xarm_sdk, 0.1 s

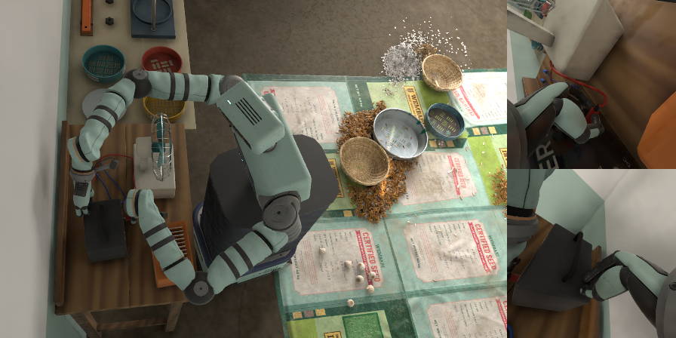R 641 1 137, -6 5 -100, 51 86 1, 7, tips 13 29 104, 17 49 105, 4 49 105. L 526 28 36, 27 30 -92, 11 93 34, 4, tips 15 -27 90, 16 -49 91, 5 -37 54. Base. Camera 609 563 1469, -32 -36 -87, -92 34 20
right.set_servo_cartesian([640.9, 1.4, 137.0, 179.2, -4.3, 149.4])
right.set_gripper_position(77)
right.move_thumb(12.7, 28.8, 104.4)
right.move_index(17.2, 48.8, 105.5)
right.move_middle(3.5, 48.6, 104.8)
left.set_servo_cartesian([526.1, 28.3, 36.1, 159.8, 12.4, 168.6])
left.set_gripper_position(38)
left.move_thumb(15.3, -26.9, 90.4)
left.move_index(15.6, -48.9, 91.3)
left.move_middle(5.4, -37.3, 53.9)
base.move(0.0, 0.0, 0.0)

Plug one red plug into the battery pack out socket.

right.set_servo_cartesian([642.1, 1.2, 123.3, 179.5, -4.8, 149.4])
right.set_gripper_position(76)
right.move_thumb(12.7, 30.8, 104.5)
right.move_index(17.2, 49.0, 105.5)
right.move_middle(3.2, 52.9, 107.9)
left.set_servo_cartesian([530.8, 28.4, 36.4, 159.7, 12.4, 168.6])
left.set_gripper_position(0)
left.move_thumb(15.3, -31.9, 88.4)
left.move_index(16.6, -43.9, 89.3)
left.move_middle(5.4, -37.3, 53.8)
base.move(0.1, 0.1, 0.0)
